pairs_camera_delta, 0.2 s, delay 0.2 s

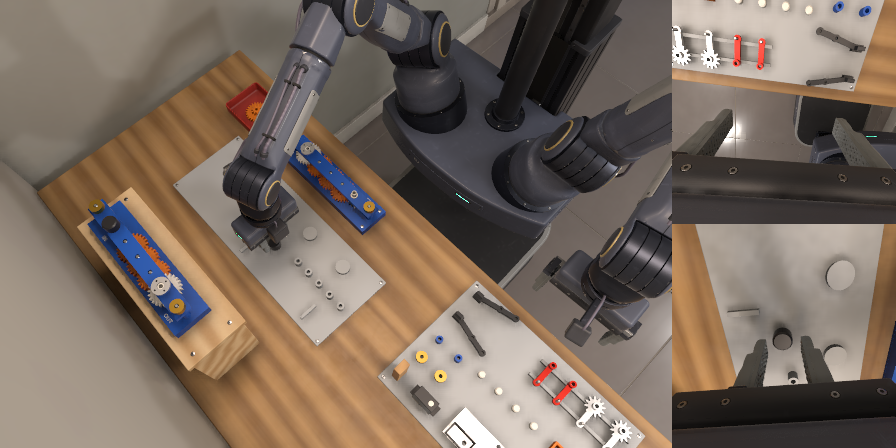R -119 27 1033, 4 40 92, 74 -63 24, 36. L 360 131 823, 5 40 91, -70 -64 32, 110. Base. Camera 990, -4 -40 -91

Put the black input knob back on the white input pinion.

R: position x=+0 y=+7 z=+17 rotation rx=-0.3 ry=-0.1 rz=+0.1 | L: position x=+0 y=+0 z=+0 rotation rx=+0.0 ry=+0.0 rz=+0.0
